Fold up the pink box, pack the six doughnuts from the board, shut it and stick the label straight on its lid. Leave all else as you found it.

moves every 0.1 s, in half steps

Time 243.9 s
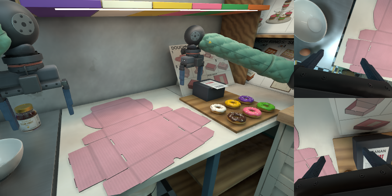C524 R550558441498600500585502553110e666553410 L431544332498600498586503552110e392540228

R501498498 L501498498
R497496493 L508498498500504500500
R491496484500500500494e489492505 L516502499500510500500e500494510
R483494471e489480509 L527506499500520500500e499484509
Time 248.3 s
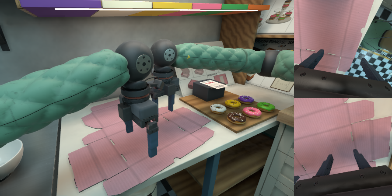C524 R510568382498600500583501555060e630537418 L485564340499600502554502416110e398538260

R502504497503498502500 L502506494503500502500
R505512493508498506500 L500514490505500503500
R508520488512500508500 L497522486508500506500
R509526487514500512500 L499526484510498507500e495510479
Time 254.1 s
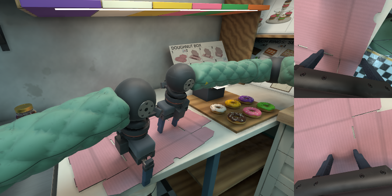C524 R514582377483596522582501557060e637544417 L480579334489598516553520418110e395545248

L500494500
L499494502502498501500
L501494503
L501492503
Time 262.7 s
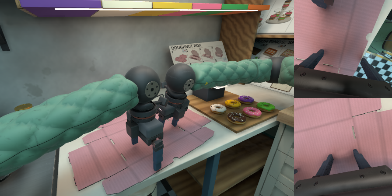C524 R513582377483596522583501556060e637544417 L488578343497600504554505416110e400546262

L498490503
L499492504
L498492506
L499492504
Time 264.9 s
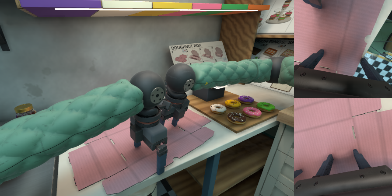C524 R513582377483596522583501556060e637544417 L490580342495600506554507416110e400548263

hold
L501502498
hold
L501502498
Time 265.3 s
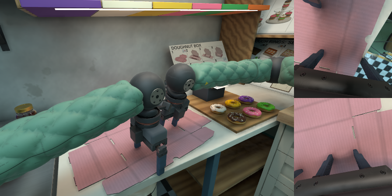C524 R513582377483596522583501556060e637544417 L490581342495600506554507416110e400548262

L502502501
L502502501
L503498499
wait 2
L500498500
hold
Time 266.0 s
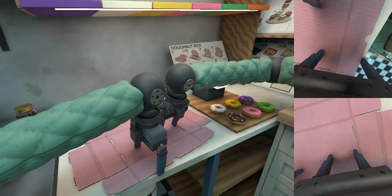C524 R513582377483596522583501556060e637544417 L490581342495600506554507416110e400549263

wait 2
L502498501
L501498503
L499498504
L498498503
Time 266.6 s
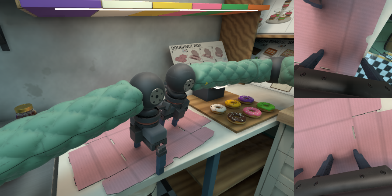C524 R513582377483596522583501556060e637544417 L489581343495600506554507416110e400549263

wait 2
L501500503
hold
L501502503
hold
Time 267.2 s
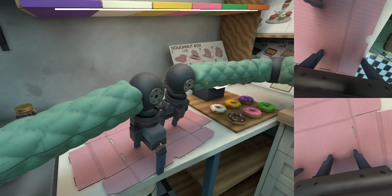C524 R513582377483596522583501556060e637544417 L489581343496600505554506416110e400549263

L499504502
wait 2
L501502503
L501500503
L501498503
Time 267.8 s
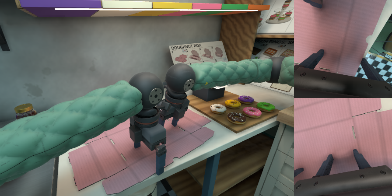C524 R513582377483596522583501556060e637544417 L489582343496600504554506416110e400549263

hold
L499496502
L499494502
L499492502
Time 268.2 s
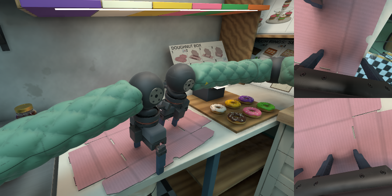C524 R513582377483596522583501556060e637544417 L489581343496600505554507416110e400549263

L501490503
L501490503
L501488503
L501488503
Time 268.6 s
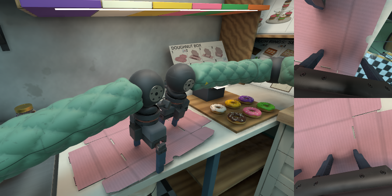C524 R513582377483596522583501556060e637544417 L489580343495600505554507416110e400548263

L499488502
L499488502
L501488503
L501490503
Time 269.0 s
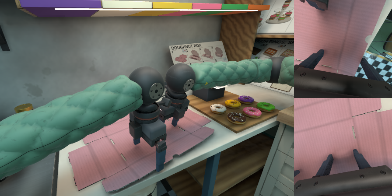C524 R513582377483596522583501556060e637544417 L489578343495600506554507416110e400547263

L501492503
hold
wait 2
R503524495 L501498498
R505522493
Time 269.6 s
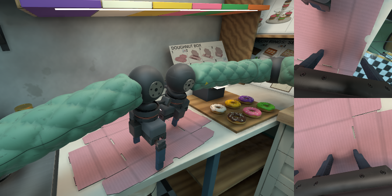C524 R513582377483596522583501556060e637544417 L489577343495600506554507416110e400547263

R507520490
R510518485
R512518482
R511518484
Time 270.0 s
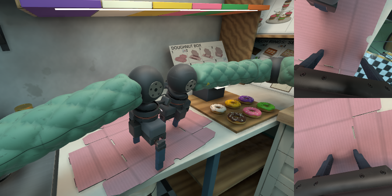C524 R514582376483596523583501556060e637544417 L489578343495600506554507416110e400547263

R512518486
R511518488
R507518490
hold
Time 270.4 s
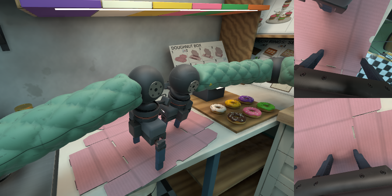C524 R515582374483596523583501556060e638544417 L489577343495600506554507416110e400547263

hold
L501496496503500502500
L503496492505500503500
L502496489507498505500
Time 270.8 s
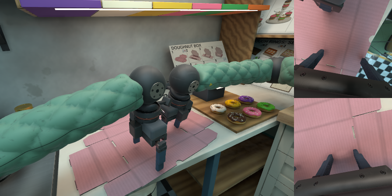C524 R515582374483596523583501556060e638544417 L489577342494600508554510416110e400546263

L502496487508498506500
L503494485510500507500
L503494485510500507500
L503494485510500507500
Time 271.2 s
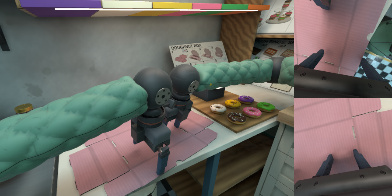C524 R515582374483596523583501556060e638544417 L490576339489598515553518418110e399546261

L501496484508500506500
L499502484507500505500
L497510486505500503500
L495518489
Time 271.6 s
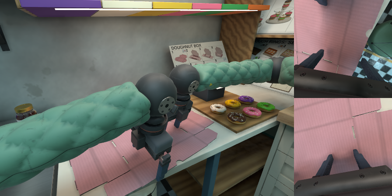C524 R515582374483596523583501556060e638544417 L489577336486597519553524418110e399546259

L493520495
L494516498
L497510501
L499506502
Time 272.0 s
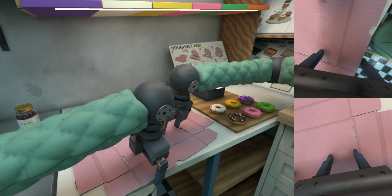C524 R515582374483596523583501556060e638544417 L488580336486597519553524418110e398548256

hold
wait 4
L502496497
hold
hold
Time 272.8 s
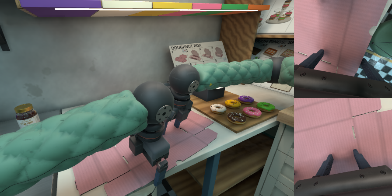C524 R515582374483596523583501556060e638544417 L488581336486597519553524418110e398548256

hold
L502498501
L499498504
L498498503
L498498503
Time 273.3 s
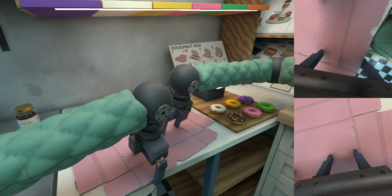C524 R515582374483596523583501556060e638544417 L488581336486597519553524418110e398548256

hold
hold
L499496502
L499494502
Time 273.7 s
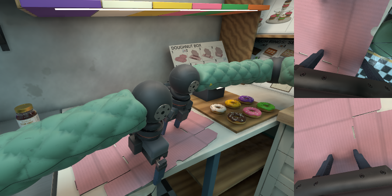C524 R515582374483596523583501556060e638544417 L488581336486597519553523418110e398548256

L499492502
L501490503
L501490503
L501488503
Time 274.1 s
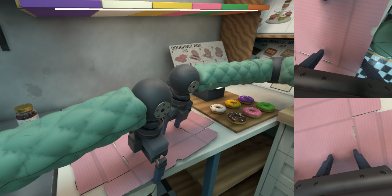C524 R515582374483596523583501556060e638544417 L488579336486597519553523418110e398547256

L499486502
L499486502
L501486503
L501484503
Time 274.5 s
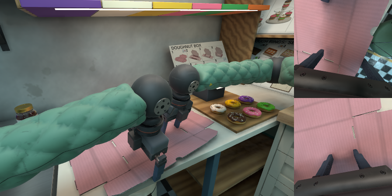C524 R515582374483596523583501556060e638544417 L487578337486597519553523418110e398546257

L501486503
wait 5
R505520493
R505524493
R505526493
R505528493
hold
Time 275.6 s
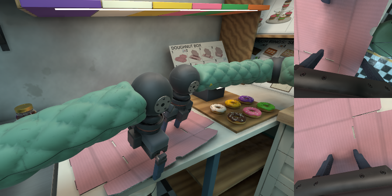C524 R515582374483596523583501556060e638544417 L487577337486597519553524418110e398546257

hold
R505530493 L499494502
L498494503
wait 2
L497494505
L497492505
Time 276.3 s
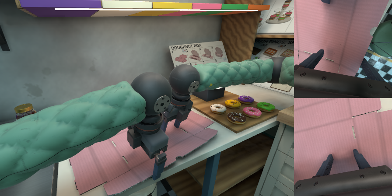C524 R515582374482596523583501556060e638544417 L487577337486597519553523418110e398546257

L497488505
L498486506
L498484506
L498484506
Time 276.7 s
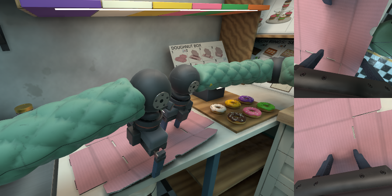C524 R515582374483596523583501556060e638544417 L487575337486597519552523418110e398545257

L499484504
L498484503
L497484505
L497486505
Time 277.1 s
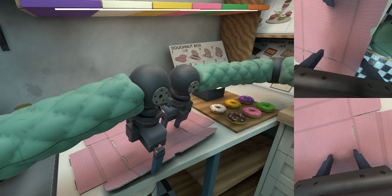C524 R515582374483596523583501556060e638544417 L487573338486597519553524418110e398544257

L499486504
L499488504
L498488503
L498492503
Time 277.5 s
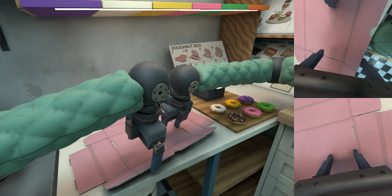C524 R515582374483596523583501556060e638544417 L486571338486597519552524418110e398543258

hold
hold
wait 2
L497490505503500499500
L494486508
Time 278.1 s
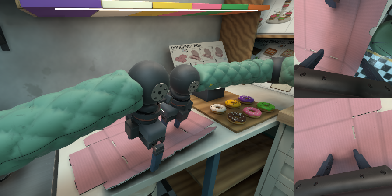C524 R515582374483596523583501556060e638544417 L486571339487597519553524418110e398543258

L492484512
L490482515
L488484518
L485486521
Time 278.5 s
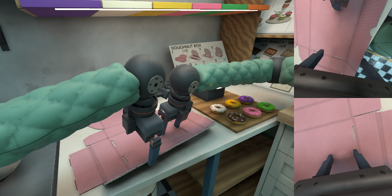C524 R515582374483596523583501556060e638544417 L485568341487597519553523418110e398541258

L481490524
L480490525
L482492526
L483494527
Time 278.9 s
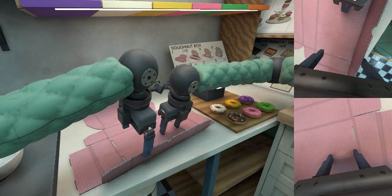C524 R515582374483596523583501556060e638544417 L481566345487597519553523418110e397540258

L485498526
L485498526
L484500523
L486500520
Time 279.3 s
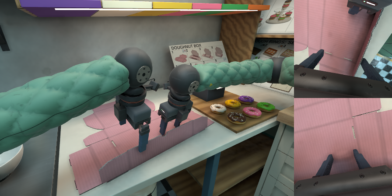C524 R515582374483596523583501556060e638544417 L478566350487597519553523418110e398540259

L489502516
L490502515
L493500510
L495500507
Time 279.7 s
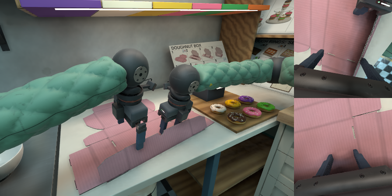C524 R515582374483596523583501556060e638544417 L476567353487597519553523418110e398541259

L497498505
L498498503
hold
hold
hold
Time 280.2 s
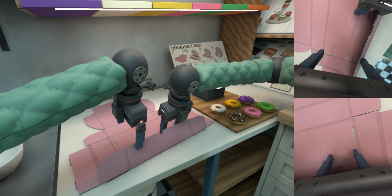C524 R515582374483596523583501556060e638544417 L476567353487597520553523418110e398541260

L503496495
L508492488
L512492482
L515490479
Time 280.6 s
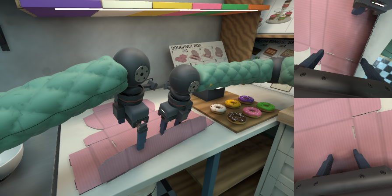C524 R515582374483596523583501556060e638544417 L477566352487597520553524418110e398540259

L514492476
L514492476
L510494482
hold
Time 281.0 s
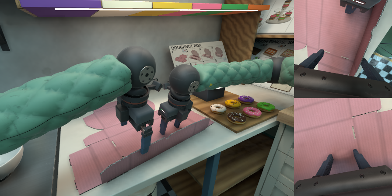C524 R515582374483596523583501556060e638544417 L480565347487597520553524418110e397540258

hold
hold
L498500496496500499500
L491504492494500498500
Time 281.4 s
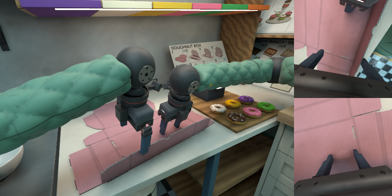C524 R515582374483596523583501556060e638544417 L480565346487597518553522418110e397540258

L481508482492500497500
L471510475493502495500
L465510473e488498450
L464506475
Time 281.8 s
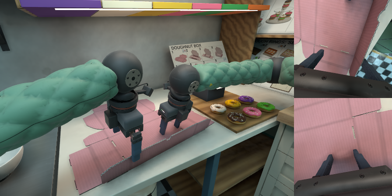C524 R515582374483596523583501556060e638544417 L473567342490598515553518417110e395540250

L462504474
L464504475
L460504480
L459502489499500502500
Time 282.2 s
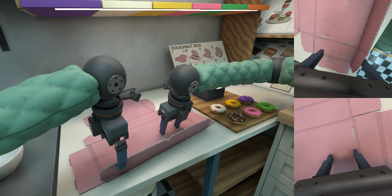C524 R515582374483596523583501556060e638545417 L465569337490598515553518417110e393540239

L464498509
L472494530
L483492542
L494492544
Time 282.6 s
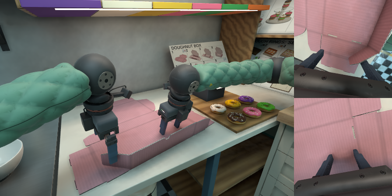C524 R515582374483596523583501556060e638545417 L460568342490598514553518417110e393539239

L505492545
L517494543
L527494538
L535496534e513502555
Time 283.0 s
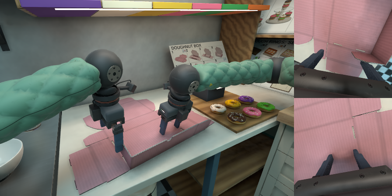C524 R515582374483596523583501556060e638545417 L463567352489598514553518417110e395540248

L537498523
L539498515
L532500507
L524500504
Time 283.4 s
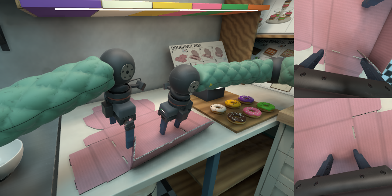C524 R515582374483596523583501556060e638544417 L470567355489598514553518417110e397540256

L514500500
hold
hold
hold
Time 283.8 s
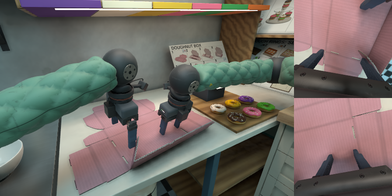C524 R515582374483596523583501556060e638544417 L471567355489598515553518417110e397540258

L494494498
L483488496
L472478491
L467470487
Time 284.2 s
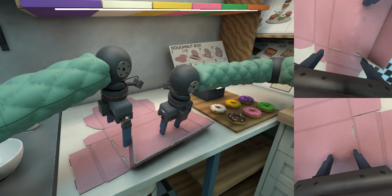C524 R515582374483596523583501556060e638544417 L466565354489598515553518417110e396539255

L466466489
L466466496
L468472504
L470480511
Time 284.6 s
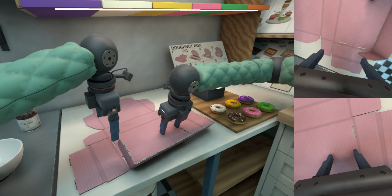C524 R515582374483596523583501556060e638544417 L460559353489598515553518417110e395536250

L478486511
L484488509
L492492504
hold
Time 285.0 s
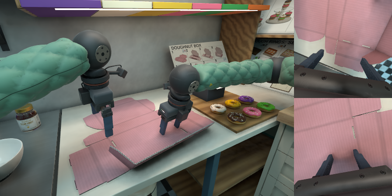C524 R515582374483596523583501556060e638544417 L456557355489598515553518417110e394535249

hold
hold
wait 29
L494498513498498499500
L485500529497496498500
